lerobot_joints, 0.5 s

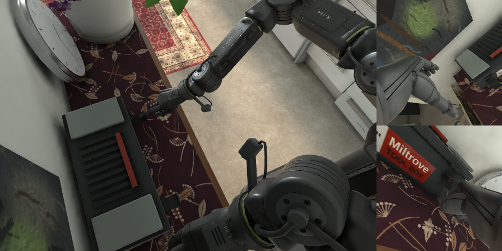R joints 17 85 -45 103 19 -27 74, 498 -468 61, 26 -4 -97, 95 -17 26, 0, tips 26 70 74, 23 120 81, 4 34 53, -8 32 50, -18 32 46. L joints 116 3 -96 76 81 -81 74, 562 -85 362, 0 0 -100, -100 0 0, 81, tips 13 10 103, 18 -89 104, 3 -90 105, -11 -90 102, -24 -88 86. Torso joints 680. Camera 596 -84 783, -19 -39 -90, -92 40 2
{"right_j1.pos": 16.7, "right_j2.pos": 84.5, "right_j3.pos": -45.4, "right_j4.pos": 103.4, "right_j5.pos": 19.4, "right_j6.pos": -27.3, "right_j7.pos": 73.7, "right_grip.pos": 0, "right_thumb_x.pos": 25.6, "right_thumb_y.pos": 69.9, "right_thumb_z.pos": 73.7, "right_index_x.pos": 22.9, "right_index_y.pos": 120.5, "right_index_z.pos": 81.5, "right_middle_x.pos": 4.3, "right_middle_y.pos": 33.9, "right_middle_z.pos": 53.4, "right_ring_x.pos": -8.3, "right_ring_y.pos": 31.6, "right_ring_z.pos": 49.5, "right_little_x.pos": -17.8, "right_little_y.pos": 31.6, "right_little_z.pos": 45.9, "left_j1.pos": 116.0, "left_j2.pos": 3.0, "left_j3.pos": -96.1, "left_j4.pos": 76.0, "left_j5.pos": 80.8, "left_j6.pos": -80.9, "left_j7.pos": 74.4, "left_grip.pos": 100, "left_thumb_x.pos": 12.6, "left_thumb_y.pos": 10.3, "left_thumb_z.pos": 103.3, "left_index_x.pos": 17.7, "left_index_y.pos": -89.0, "left_index_z.pos": 104.3, "left_middle_x.pos": 3.3, "left_middle_y.pos": -89.5, "left_middle_z.pos": 105.3, "left_ring_x.pos": -10.5, "left_ring_y.pos": -90.1, "left_ring_z.pos": 102.1, "left_little_x.pos": -23.6, "left_little_y.pos": -87.9, "left_little_z.pos": 85.7, "t1.pos": 680.0}

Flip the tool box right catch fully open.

{"right_j1.pos": 15.8, "right_j2.pos": 84.9, "right_j3.pos": -45.4, "right_j4.pos": 103.8, "right_j5.pos": 18.0, "right_j6.pos": -27.1, "right_j7.pos": 75.4, "right_grip.pos": 0, "right_thumb_x.pos": 25.5, "right_thumb_y.pos": 69.9, "right_thumb_z.pos": 73.8, "right_index_x.pos": 21.9, "right_index_y.pos": 120.5, "right_index_z.pos": 81.5, "right_middle_x.pos": 4.3, "right_middle_y.pos": 33.9, "right_middle_z.pos": 53.4, "right_ring_x.pos": -8.4, "right_ring_y.pos": 31.6, "right_ring_z.pos": 49.6, "right_little_x.pos": -17.2, "right_little_y.pos": 30.8, "right_little_z.pos": 46.6, "left_j1.pos": 116.0, "left_j2.pos": 3.0, "left_j3.pos": -96.1, "left_j4.pos": 76.0, "left_j5.pos": 80.8, "left_j6.pos": -80.9, "left_j7.pos": 74.4, "left_grip.pos": 100, "left_thumb_x.pos": 12.6, "left_thumb_y.pos": 10.3, "left_thumb_z.pos": 103.3, "left_index_x.pos": 17.7, "left_index_y.pos": -89.0, "left_index_z.pos": 104.3, "left_middle_x.pos": 3.3, "left_middle_y.pos": -89.5, "left_middle_z.pos": 105.2, "left_ring_x.pos": -10.5, "left_ring_y.pos": -90.1, "left_ring_z.pos": 102.1, "left_little_x.pos": -23.7, "left_little_y.pos": -87.9, "left_little_z.pos": 85.7, "t1.pos": 680.0}
